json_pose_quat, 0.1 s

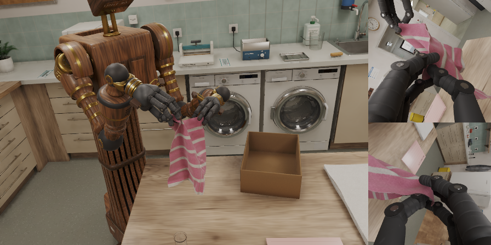R 681 -166 408, 80 30 -51, 53 4 85, 0, tips 0 -5 144, 23 -6 144, 0 10 150, -23 -7 144. L 598 11 302, 38 -92 -2, -41 -15 -90, 0, tips 0 5 144, 23 6 143, 0 -10 150, -23 4 143. Camera 1355 -665 827, -69 55 -47, 65 75 -9
{"right": {"position": [0.681, -0.166, 0.408], "rotation": [0.250, 0.548, 0.675, 0.426], "gripper": 0.000, "thumb": [0.000, -0.005, 0.144], "index": [0.023, -0.006, 0.144], "middle": [0.000, 0.010, 0.150], "ring": [-0.023, -0.007, 0.144]}, "left": {"position": [0.598, 0.011, 0.302], "rotation": [0.020, 0.293, -0.651, 0.700], "gripper": 0.000, "thumb": [0.000, 0.005, 0.144], "index": [0.023, 0.006, 0.143], "middle": [0.000, -0.010, 0.150], "ring": [-0.023, 0.004, 0.143]}}

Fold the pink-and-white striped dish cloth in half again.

{"right": {"position": [0.654, -0.192, 0.386], "rotation": [0.298, 0.496, 0.670, 0.466], "thumb": [0.000, 0.007, 0.138], "index": [0.023, -0.007, 0.143], "middle": [0.000, -0.007, 0.143], "ring": [-0.023, -0.007, 0.143]}, "left": {"position": [0.577, 0.007, 0.307], "rotation": [-0.002, 0.235, -0.681, 0.694], "thumb": [0.000, -0.006, 0.138], "middle": [0.000, 0.006, 0.143], "ring": [-0.023, 0.004, 0.144]}}
